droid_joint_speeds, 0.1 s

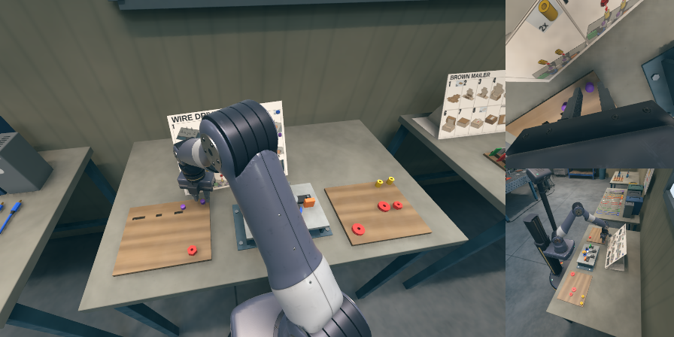R joints -28 47 76 0 57 45, 512 242 40, 0 0 -100, -28 -96 0, 31. Torso joints 500. Base. Head -10 46. Camera 21 141 677, 68 -12 -72, -17 -99 0

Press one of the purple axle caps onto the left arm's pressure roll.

[0.01, 0.05, 0.00, 0.00, -0.05, -0.01, 0.72, 0.000, 0.000, 0.000, 0.00, 0.00, 0.00]
